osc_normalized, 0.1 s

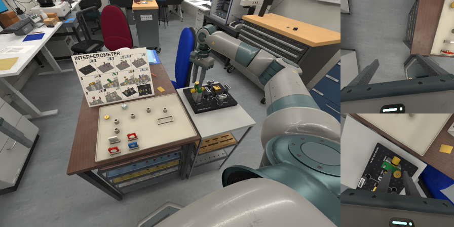R 620 -518 874, 1 0 -100, 99 14 1, 39. L 561 330 937, 0 0 -100, -1 -100 0, 128. Camera 123 -40 1338, 58 -34 -74, -50 -86 0

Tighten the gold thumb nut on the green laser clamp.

[0.000, 0.003, 0.001, -0.005, -0.013, 0.300, 0.39, 0.000, 0.000, 0.000, 0.000, 0.000, 0.000, -1.00]
